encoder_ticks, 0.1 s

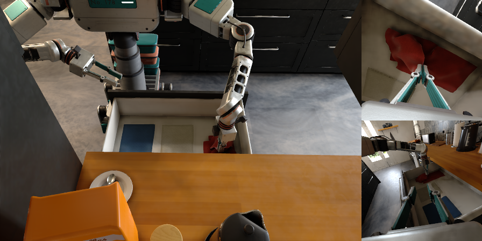R joints 61 46 -70 134 -129 39 3, 432 31 1035, 23 90 -36, 97 -26 -2, 36. L joints 81 53 -100 70 115 -85 -34, 602 494 779, -1 0 -100, 97 24 -1, 2. Torso joints 286. Camera 1275 317 1791, -63 -1 -77, -1 100 0
2743,2570,1247,3571,576,2497,2086,36,2972,2653,910,2850,3356,1085,1661,2,286

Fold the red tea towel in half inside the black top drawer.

2744,2570,1247,3570,578,2496,2085,36,2943,2621,916,2780,3352,1117,1656,0,286
